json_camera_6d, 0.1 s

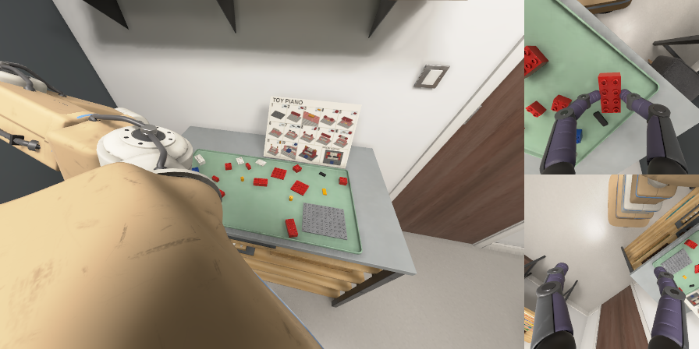R 335 212 64, 0 70 72, -53 -61 59, 126, tips 0 -74 146, 0 74 147. L -350 78 682, 0 69 72, -89 33 -31, 26, tips 0 20 147, 0 -23 148. Base. Head 58 46. Camera 613, 0 -70 -72
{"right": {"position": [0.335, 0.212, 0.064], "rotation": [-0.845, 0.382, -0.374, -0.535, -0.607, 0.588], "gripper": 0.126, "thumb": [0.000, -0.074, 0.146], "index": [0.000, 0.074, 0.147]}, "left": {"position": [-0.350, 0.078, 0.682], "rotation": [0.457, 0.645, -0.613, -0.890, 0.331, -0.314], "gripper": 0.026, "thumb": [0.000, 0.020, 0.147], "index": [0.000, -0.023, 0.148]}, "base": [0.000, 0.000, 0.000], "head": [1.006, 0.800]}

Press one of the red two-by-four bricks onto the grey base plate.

{"right": {"position": [0.334, 0.212, 0.064], "rotation": [-0.845, 0.383, -0.373, -0.535, -0.608, 0.587], "gripper": 0.126, "thumb": [0.000, -0.074, 0.146], "index": [0.000, 0.074, 0.147]}, "left": {"position": [-0.350, 0.078, 0.682], "rotation": [0.457, 0.645, -0.613, -0.890, 0.332, -0.314], "gripper": 0.010, "thumb": [0.000, 0.007, 0.143], "index": [0.000, -0.003, 0.141]}, "base": [0.001, 0.000, -0.006], "head": [1.006, 0.800]}
